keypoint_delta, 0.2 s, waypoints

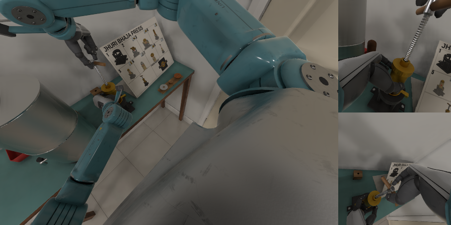R -268 256 376, -1 100 2, -4 -2 100, 18, tips 16 24 124, 15 69 125, 6 43 69. L -269 428 369, 1 53 85, 100 0 -1, 27, tips 16 -18 124, 15 -76 125, 6 -44 63. Base. Camera 569, 0 85 53, 100 0 0

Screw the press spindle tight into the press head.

R503487503t500501500i500499500m500501504 L500500500486500500516500500t503468490i504534489m500500500 B500500500
